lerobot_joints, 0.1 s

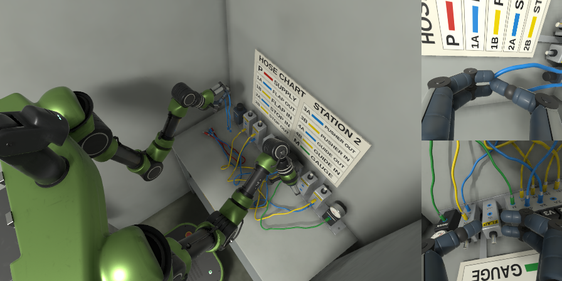R joints -17 27 86 -43 -113 -76, 635 -137 212, 24 0 -97, 17 99 4, 24, tips 0 -21 130, 12 20 130, -12 20 131. L joints 11 9 128 6 -102 -8, 633 290 391, 97 0 -25, -25 0 -97, 0, tips 0 6 130, 12 -5 132, -12 -6 132. Torso joints 732. Base. Camera 212 -380 1277, 22 48 -85, 83 -54 -10
{"right_j1.pos": -16.8, "right_j2.pos": 26.6, "right_j3.pos": 86.2, "right_j4.pos": -43.5, "right_j5.pos": -113.3, "right_j6.pos": -75.9, "right_grip.pos": 19, "right_thumb_x.pos": 0.0, "right_thumb_y.pos": -21.3, "right_thumb_z.pos": 129.6, "right_index_x.pos": 11.5, "right_index_y.pos": 20.0, "right_index_z.pos": 130.3, "right_middle_x.pos": -11.5, "right_middle_y.pos": 19.8, "right_middle_z.pos": 130.6, "left_j1.pos": 10.9, "left_j2.pos": 9.2, "left_j3.pos": 128.1, "left_j4.pos": 6.3, "left_j5.pos": -101.7, "left_j6.pos": -7.5, "left_grip.pos": 0, "left_thumb_x.pos": 0.0, "left_thumb_y.pos": 6.4, "left_thumb_z.pos": 130.0, "left_index_x.pos": 11.5, "left_index_y.pos": -5.3, "left_index_z.pos": 131.9, "left_middle_x.pos": -11.5, "left_middle_y.pos": -5.5, "left_middle_z.pos": 131.5, "t1.pos": 731.7, "forward.pos": 0.0, "left.pos": 0.0, "turn_left.pos": 0.0}

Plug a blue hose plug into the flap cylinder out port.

{"right_j1.pos": -16.8, "right_j2.pos": 26.6, "right_j3.pos": 86.1, "right_j4.pos": -43.5, "right_j5.pos": -113.2, "right_j6.pos": -75.9, "right_grip.pos": 19, "right_thumb_x.pos": 0.0, "right_thumb_y.pos": -20.7, "right_thumb_z.pos": 129.5, "right_index_x.pos": 11.5, "right_index_y.pos": 20.2, "right_index_z.pos": 130.3, "right_middle_x.pos": -11.5, "right_middle_y.pos": 19.1, "right_middle_z.pos": 130.4, "left_j1.pos": 10.9, "left_j2.pos": 9.2, "left_j3.pos": 128.1, "left_j4.pos": 6.3, "left_j5.pos": -101.8, "left_j6.pos": -7.5, "left_grip.pos": 0, "left_thumb_x.pos": 0.0, "left_thumb_y.pos": -2.1, "left_thumb_z.pos": 124.1, "left_index_x.pos": 11.5, "left_index_y.pos": 2.0, "left_index_z.pos": 127.4, "left_middle_x.pos": -11.5, "left_middle_y.pos": 1.2, "left_middle_z.pos": 127.2, "t1.pos": 731.7, "forward.pos": 0.0, "left.pos": 0.0, "turn_left.pos": 0.0}
